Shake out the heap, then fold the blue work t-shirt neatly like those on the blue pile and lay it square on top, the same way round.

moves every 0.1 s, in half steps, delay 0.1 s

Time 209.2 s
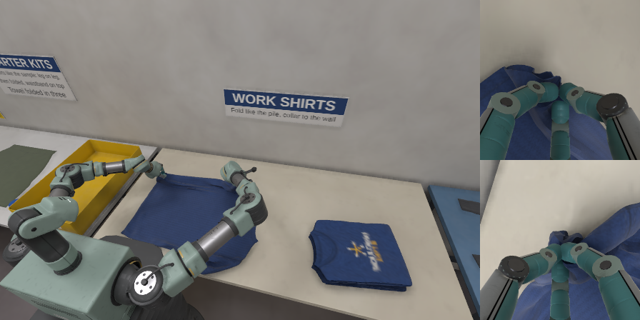C542 R492736473515581557480559422000t500495648i506504649m490506649e503668374 L377746500514582556520443579003t500508648i508495647m490495647e310682432

R483500439508500498500 L492504474512500496500
R485500444508500498500 L493508477511500497500
R484502446508500498500 L493508477511500497500
R485506447 L492510479511500497500
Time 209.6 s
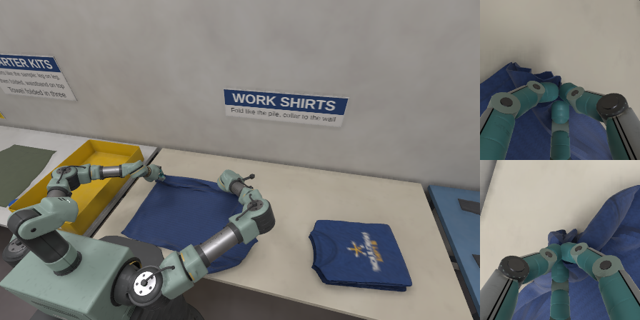C542 R489736464515578561481563425000t500495648i506504649m490506649e509668367 L377747497515578561519438576003t500508648i508495647m490495647e306684431

R485512447 L492510479511500497500
R487520448503500499500 L494514480509500496500
R486528450503500499500 L495518478508500498500
R487536452 L494522480508500498500e497516498
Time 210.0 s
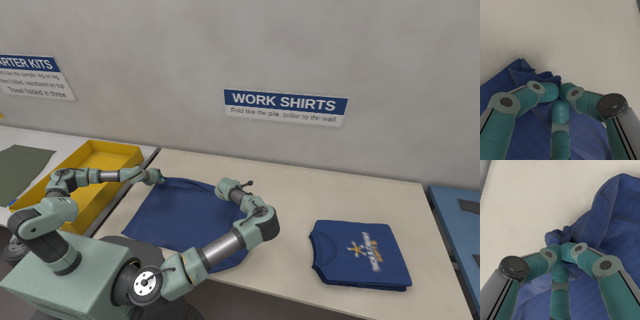C542 R487738456516576563481565426000t500495648i506504649m490506649e512670362 L376749494516574565518433572003t500508648i508495647m490495647e303686430

R487540455503500499500e509524485 L498522480510500499500e500502500
R488542458503500499500e507524488 L508524479509502496500e526460511
R489544461503500499500e504516493 L505524480509502496500e550412518
R491536469e504524493 L494516487e555394517
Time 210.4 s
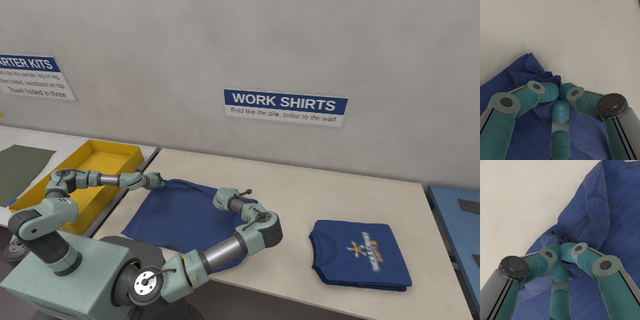C542 R486745449516575564482566427000t500495648i506504649m490506649e514674359 L376753491517571568517430569003t500508648i508495647m490495647e302687430

Re505518496 L485510493e545418511
L485502498500498500500e523460505
Le511488502
hold
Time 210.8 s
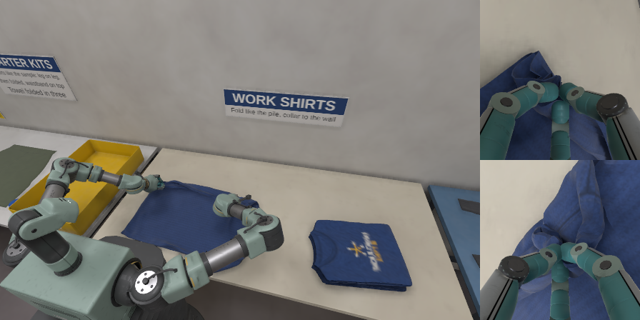C542 R485749446516575565482567428000t500495648i506504649m490506649e515676357 L375755490518569570517428567003t500508648i508495647m490495647e309673432

hold
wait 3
R500498500 L498498499
hold
hold
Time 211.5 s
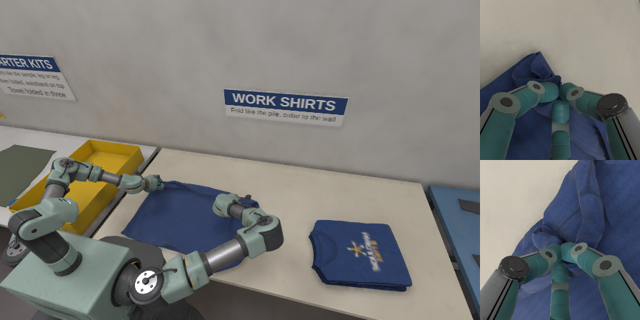C542 R485749446516575564482566428000t500495648i506504649m490506649e515677357 L375755490518570570517428568003t500508648i508495647m490495647e309673432

hold
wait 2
R508488491 L494486499499500502500
R517482484497500501500 L487476499496500502500
R522476478495500501500 L484468500493500503500
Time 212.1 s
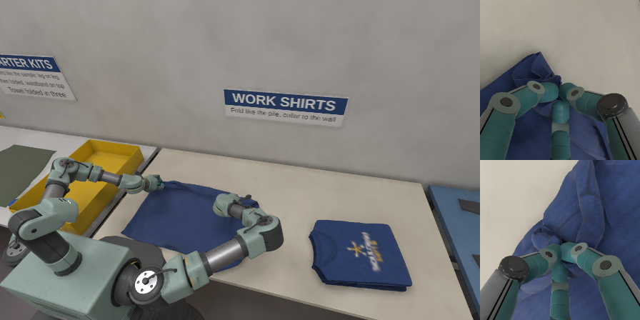C542 R486749446516575564482566428000t500495648i506504649m490506649e515677357 L374755490517570569517428568003t500508648i508495647m490495647e309673432

R522478476492500502500 L482470499492500502500
R519484476492500502500 L483476497490500501500
R516490477492500502500 L485484498490500501500
R514496476492500502500 L485492498492500502500e488502497
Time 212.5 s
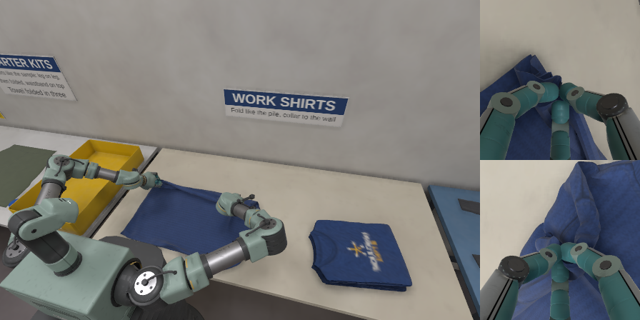C542 R489746443515577562481564425000t500495648i506504649m490506649e517674353 L372751490517573566518432571003t500508648i508495647m490495647e307669431

R513504475492500502500 L486498496492500502500e489508498
R510510476492500502500 L486506492492500502500
R507518476493500500500 L487512487492500502500
R506526475493500500500 L490518485492500502500
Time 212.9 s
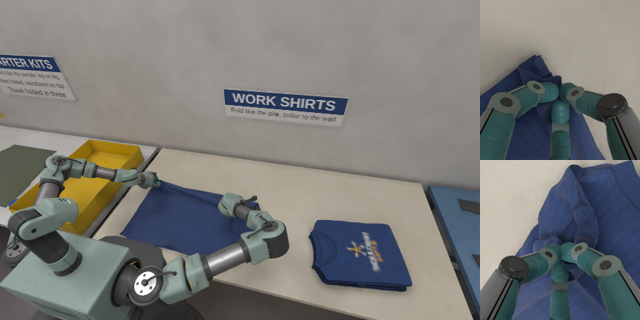C542 R491747439514580558480560422000t500495648i506504649m490506649e518673350 L370751489516576563519435574003t500508648i508495647m490495647e305668431

R504530474e501506498 L490522485492500502500
R502524480e500508500 L494518487
R501514487497500501500e498500503
Re500502504
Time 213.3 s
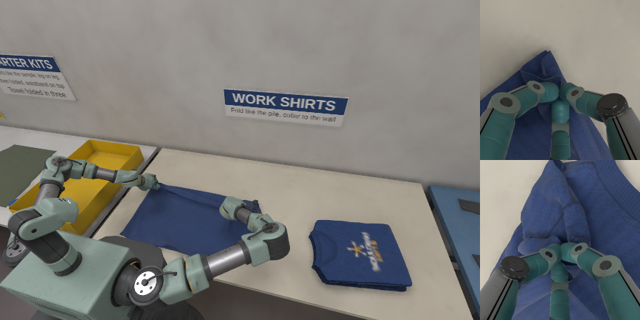C542 R492752436514582556480558421000t500495648i506504649m490505648e519674349 L369754488515579560519438576003t500508648i508495647m490495647e305670431

R499498497
hold
hold
hold
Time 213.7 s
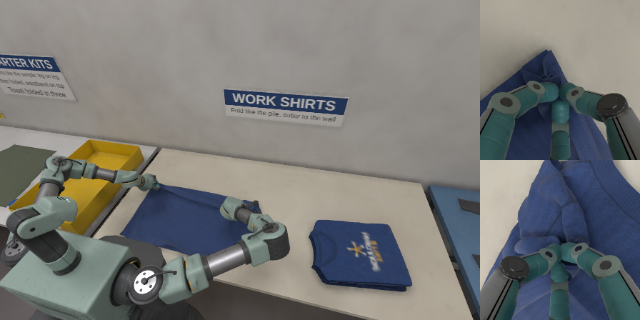C542 R492752436514582555480557420000t500495648i506504649m490505648e519674349 L369754487515579559519439577003t500508648i508495647m490495647e305669431

hold
R497502498 L499502497
R494508499 L500506496
R491514499 L501510494
R490514501 L503510495
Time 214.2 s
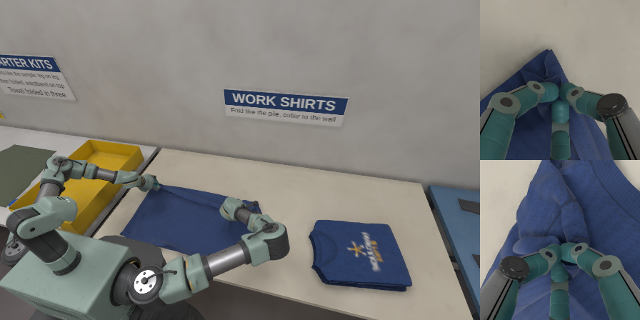C542 R492753436514582555480557420000t500495648i506504649m490505648e519675349 L369755487515579559519439577003t500508648i508495647m490495647e305670431

R491510499
L500504496
hold
hold
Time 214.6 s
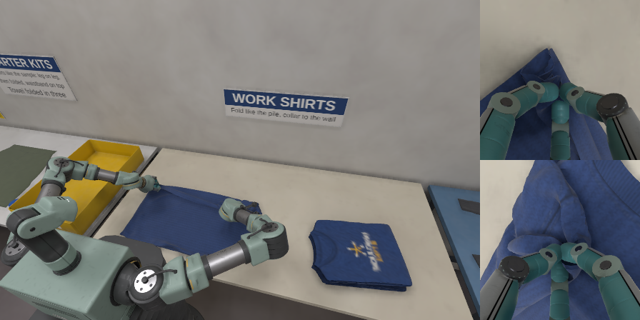C542 R491755436514582555480557420000t500495648i506504649m490505648e518676350 L370757487515579559519439577003t500508648i508495647m490495647e305671431

hold
L498498499
Rt500520488i476486482m525486483
Rt500509493i486491489m515492489 Lt500490493i488508491m513507491
Rt500488498i506503496m497502496 Lt500510498i506497498m495497498
Rt500473500i520512498m484510498 Lt500519499i518490500m483490500
Rt500476500i524514499m481512499 Lt500524499i521488500m481488500
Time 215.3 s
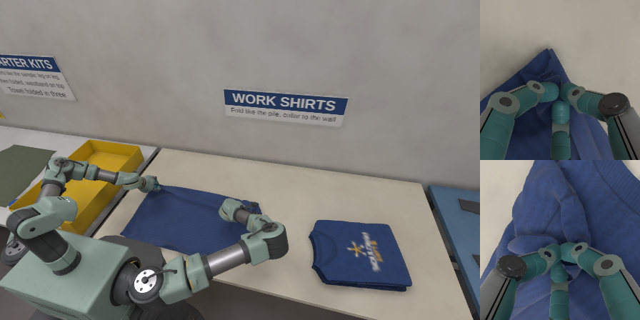C542 R490755436514582555480557420001t500494647i506503647m489505647e518676350 L370757487515579559519439577005t500509647i509495646m489495646e305671431

Rt500481500m482511501 Lt500519500i517490501m484489501
Rt500493499i509505501m492505501 Lt500509500i508495500m493495500
hold
hold
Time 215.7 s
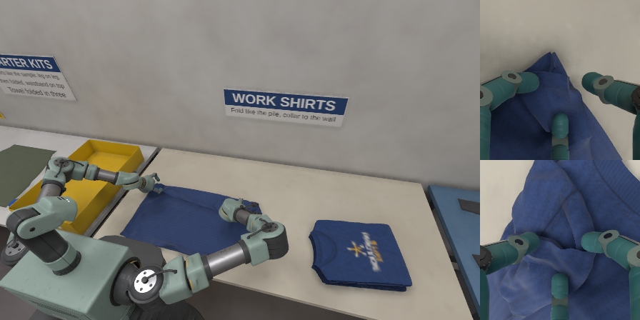C542 R490755436514582555480557420049t500468647i528516646m471516646e518676350 L370757487515579559519439577049t500533646i528484646m472484646e305671431

Lt500499500
Li500500501m499499501
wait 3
R498478496497500501500 L498474496497500501500
R499456495495500501500 L497450493492500502500
R498438492492500502500 L493430489489500503500
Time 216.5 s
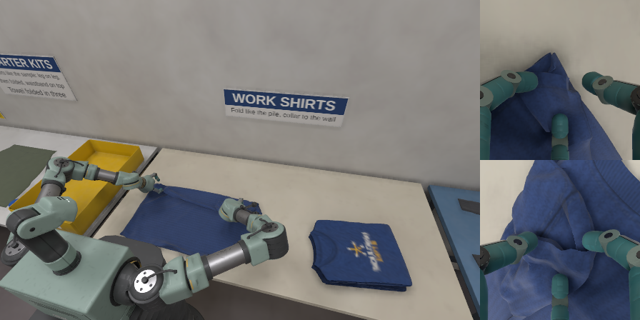C542 R490755436514582555480557420049t500467647i529516647m471517647e518676350 L370756487515579559519439577049t500533646i528483647m472484647e305671431

R500432488489500503500 L490424485486500503500e496436491
R500434484488504504500 L488428481485496502500m500501500e499438490
R502436480486510508500 L485430479483490501500
R506438475485518510500 L482434475479480499500
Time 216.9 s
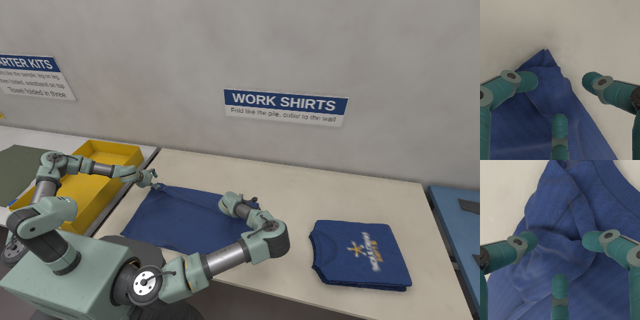C542 R491746435513585551479553418050t500467647i529516647m471517647e519670349 L369746485514583554520444580050t500532646i528483647m471483647e304662430

R509440470483528513500e496456495 L476436469477472495500
R512440461482534515500e498462492 L471438464475466494500
R516442454481538516500e501464482 L466440456474464493500
R522442443482538517500e505474473 L458440449474462493500
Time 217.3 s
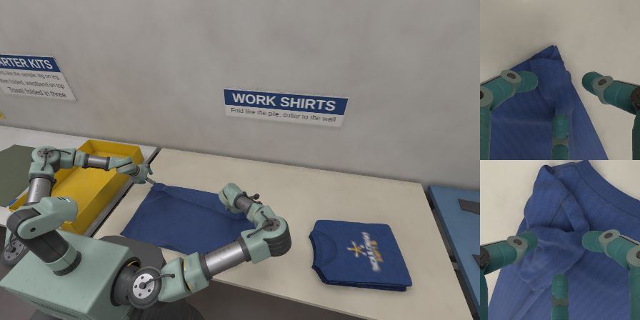C542 R492737430513590542466544417050t500467647i529516647m471517647e519664347 L366737481509588546509453588050t500532646i528483647m471484647e302654427

R527444437482538517500e507478465 L452442443474462493500
R532446428482538517500e510480452 L445444436474462493500
R536446421482538517500 L439446431474462493500
R541448413481538516500 L432448424476462493500
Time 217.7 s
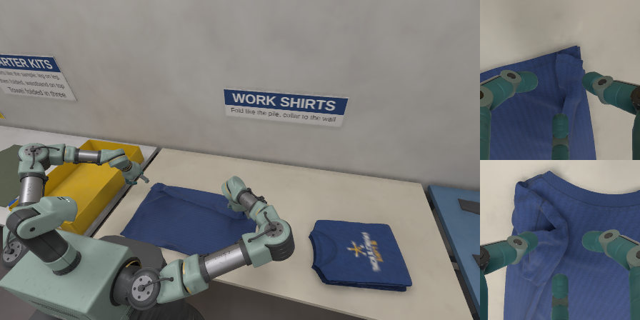C542 R496729421512594531446533422050t500467647i529516647m471517647e520660340 L359728472504594535489466593050t500532646i528483647m471484647e297647423

R547450407481538516500 L426450418476462493500
R551452400481538516500 L422454413474462493500
R552454394481538516500 L416456407474462493500
R557456387482538515500 L412460402474462493500
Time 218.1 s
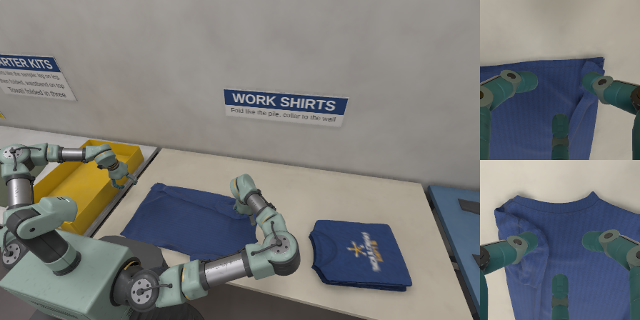C542 R503721407508598520428520433049t500467647i529516647m471517647e522659329 L348721460502597523469479593050t500532646i528483647m471484647e286644417

R555458389483536516500 L412464402475464494500
R542470415488526512500 L433474425481474496500e434516455
R524482449491516506500
L484494481
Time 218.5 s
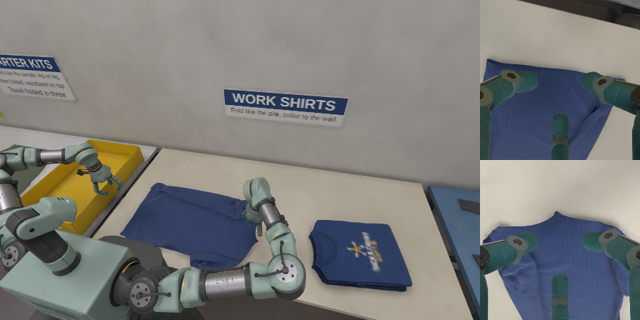C542 R511715390503599511416508447049t500467647i529516647m471517647e524663315 L335715446502599511451491587050t500532646i528483647m471484647e272644407

hold
hold
R499496497500500500500
hold
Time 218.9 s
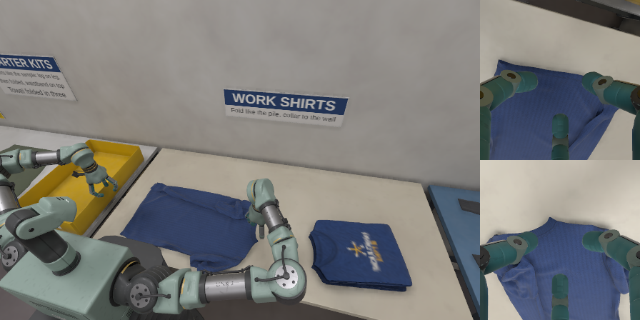C542 R513715388502600508414506449049t500467647i529516647m471517647e524664314 L334715444502600509449494586050t500532646i528483647m471484647e270645406

hold
hold
L497498498
hold
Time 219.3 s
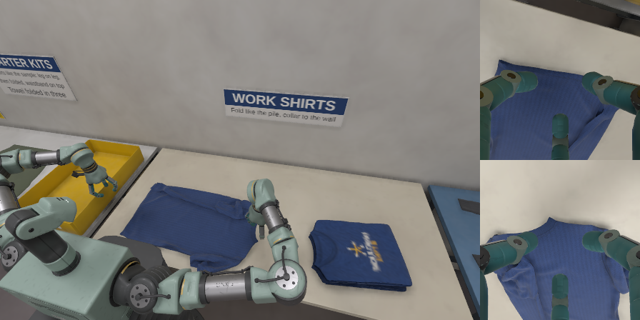C542 R513714388502600509414506449049t500467647i529516647m471517647e524664314 L334714443502600509449494586050t500532646i528483647m471484647e270645406

hold
hold
R488504528498486499500t500503500i497498500m503498500 L521508524504508500500
R479512558499472497500t500505499i493496498m506496498 L545518553508518502500
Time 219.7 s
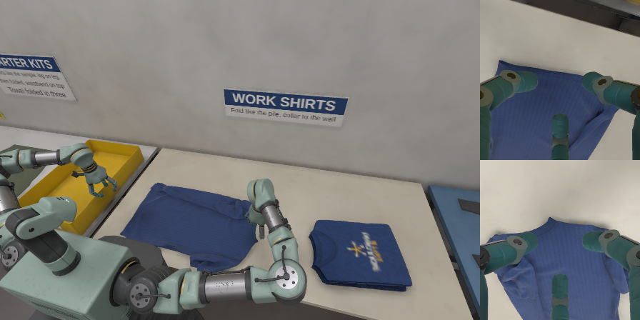C542 R513714388502600508414506449049t500467647i529516647m471517647e524664314 L333715443502600509449494586050t500532646i528483647m471484647e270645406

R470520585498460496500t500503500i497498500m503498500 L565528579510528503500
R467526594498454496500t500505499i493496498m507496498 L571532587512532503500
R467528594499452497500t500499500i501501500m499501500 L570534585512532503500
R465526589499452497500t500499500m499501500e477476600 L568534581515532502500
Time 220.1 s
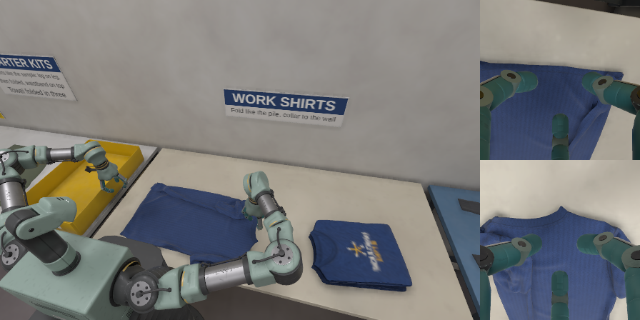C542 R509718400502600507426506433037t500473646i523513646m477513646e523659325 L343719455502599513461489591050t500532646i528483647m471484647e279645413

R464526586499452497500i503502501m497502501e473480598 L564534576515534502500
R464528583499454497500 L563534573515534502500
R467532583499454497500 L560534571515534502500
R468534581499454497500 L558536570515532502500
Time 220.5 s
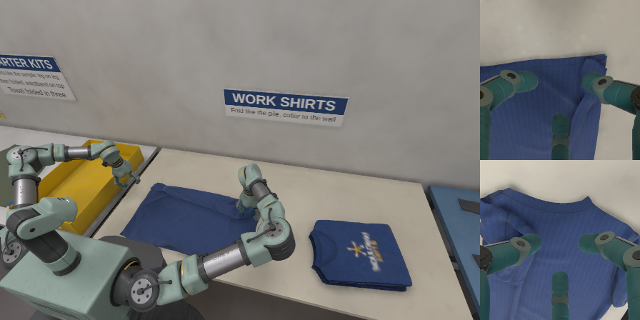C542 R504723414502600506446506416042t500471646i525515647m475515646e519656340 L353724467503598520478482596050t500532646i528483647m471484647e290648421

R467534578498452499500 L556538566514532504500
R466534575499452497500 L553538563514532504500e565530532
R466534573499452497500 L551538559514532504500e562530528
R467536571499452497500 L548540557515530502500
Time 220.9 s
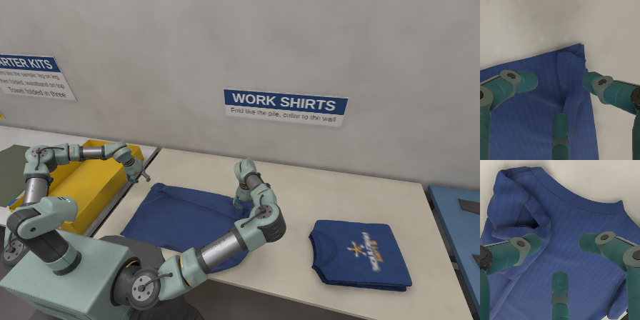C542 R499728426501600505469505405042t500471646i525515647m475515646e515656353 L362731478505597526495475597050t500532646i528483647m471484647e300652426

R466536568497454498500 L545542553515526502500
R466538568497454498500 L542542551515520502500
R466540564496454500500 L541542548512518503500
R467544562497452501500 L538542546512516503500
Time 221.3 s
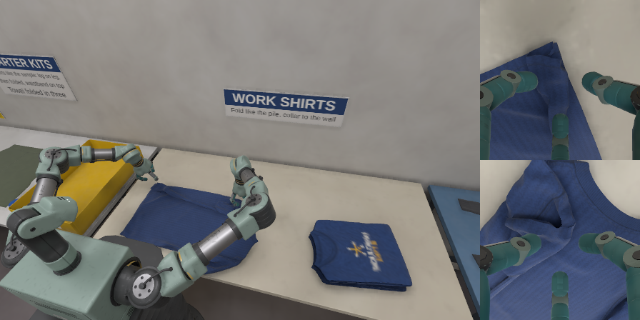C542 R494734437501600504493504400042t500471646i525515647m475515646e508659366 L369737487508595532509468594050t500532646i528483647m471484647e308657430

R468546560497452501500 L537544543512516503500
R468546558497452501500 L535544540513514501500
R467548555497454498500 L532546536513514501500
R468546549497456498500 L529544534513514501500
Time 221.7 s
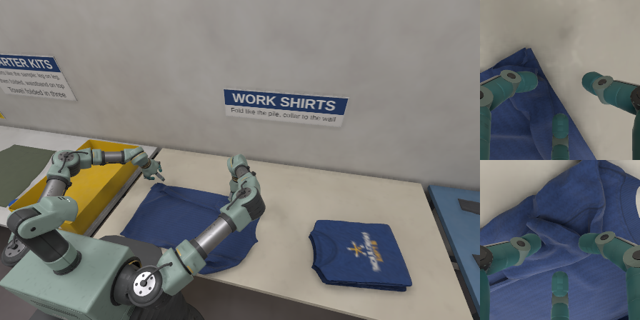C542 R490742447500600501519501402042t500471646i525515647m475515646e501664377 L375744494509593537517462591050t500532646i528483647m471484647e316664432

R477534535498468499500 L520532521
R486518520500480500500 L512518512506506501500
hold
hold
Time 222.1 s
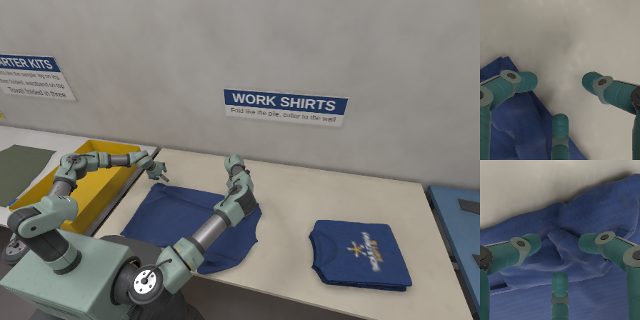C542 R486747453500600500535500406042t500471646i525515647m475515646e494669384 L378750498510591540522458588050t500532646i528483647m471484647e320669433

hold
hold
hold
hold
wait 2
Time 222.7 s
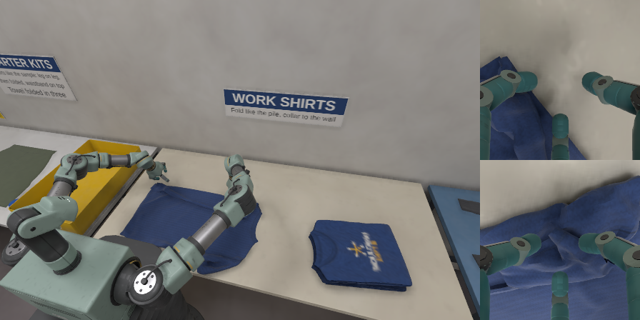C542 R486748453500600500536500407042t500471646i525515647m475515646e494669384 L379750498510591541522458588050t500532646i528483647m471484647e320669433

hold
R508516495 L498512499
R514532492 L498526499
R516546493 L499536497
R510548495 L499534497
R505542496 L499528497
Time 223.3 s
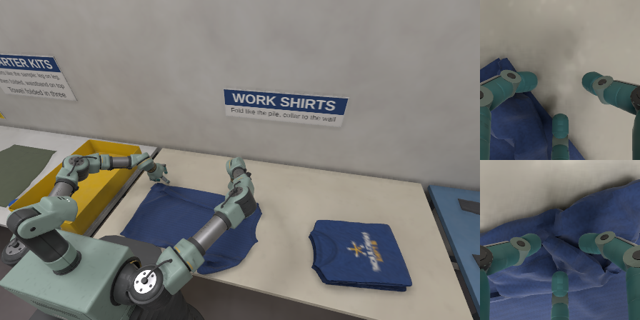C542 R488752452500600500536500407042t500471646i525515647m475515646e494671384 L379753498510591541522458588050t500532646i528483647m471484647e321672434

R500534496 L498522496
R498522496
hold
hold
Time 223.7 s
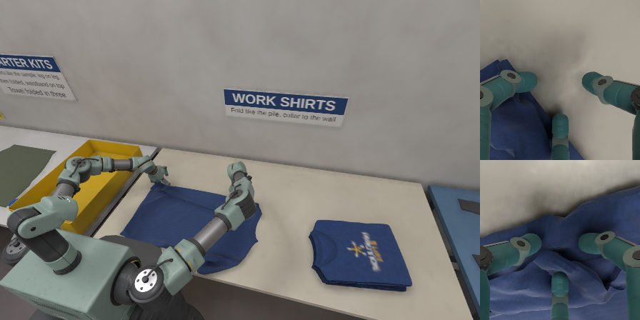C542 R489758452500600500536500407042t500471646i525515647m475515646e494675385 L379757498510591541522458588050t500532646i528483647m471484647e322674434

hold
L498498499
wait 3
Rt500503500i496498500m503498500
Rt500504500m504498500
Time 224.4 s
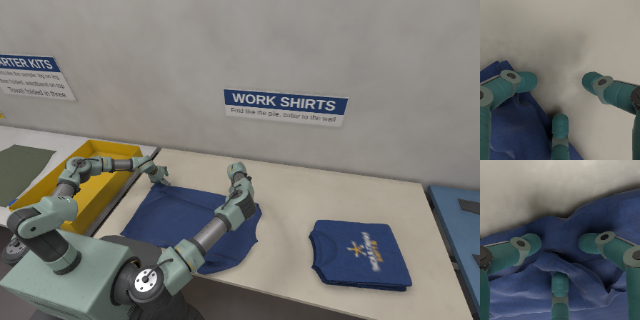C542 R488758452500600500536500407042t500471646i525515647m475515646e494676385 L379757499510591541522458588050t500532646i528483647m471484647e322675434

Rt500504500i495497500
R499496497t500504500i495497500m504497500
Rt500504500i495497500m504497500
Rt500504500i495497500m504497500
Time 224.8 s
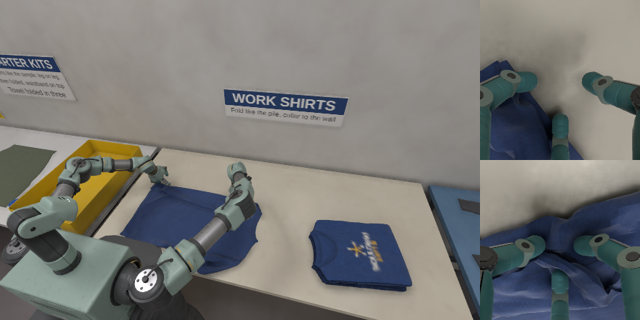C542 R488758452500600500536500407031t500476646i520512647m479512647e494676385 L379757498510591541522458588050t500532646i528483647m471484647e322675434

Rt500504500i495497500m504498500
Rt500504500i495497500m505498500
Rt500504500i495497500m505498500
Rt500504501i495497500m505497500
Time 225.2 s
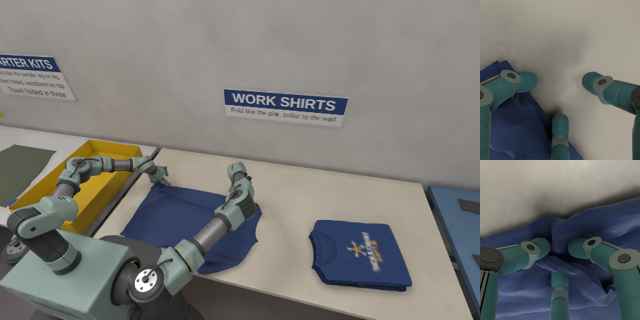C542 R489758452500600500536500407021t500481646i515509647m483510647e494676385 L379757498510591541522458588050t500532646i528483647m471484647e322675434

Rt500504500i495497499m505497499
Rt500505500i494496499m505497500
Rt500506499i494497499m505497499
Ri495497500m505497500
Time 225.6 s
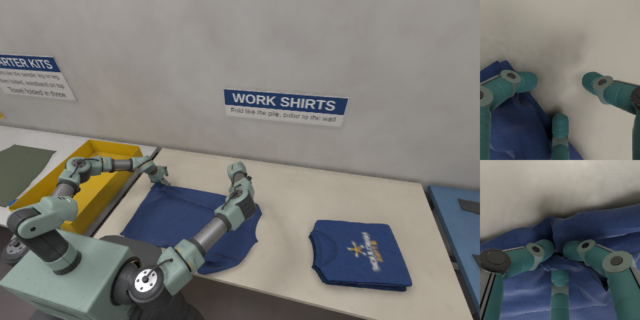C542 R489758452500600500536500407011t500485647i510506647m488507647e494676385 L379757498510591541522458588050t500532646i528483647m471484647e322675434

Rt500506500i495497500m506497500
Ri494496499m506497499
Rt500506499i493495498m508496498
Rt500504498i494496497m506497497
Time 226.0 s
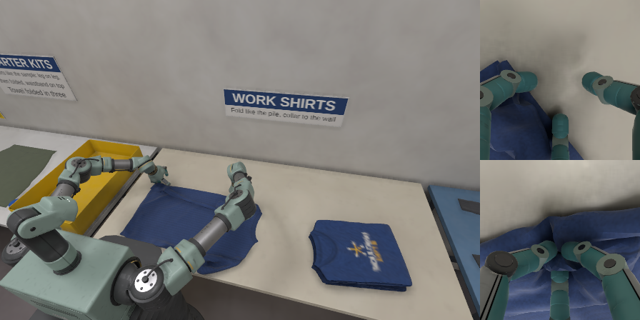C542 R489758452500600500536500407006t500488648i508505649m489506649e494676385 L379757498510591541522458588050t500532646i528483647m471484647e322675434

Rt500510495i486491492m514492492
Rt500516491i479487485m522488486
Rt500520489i475485481m526486482
hold
hold
hold
hold
R498498496
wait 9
R498490496
R497482493
R496472491
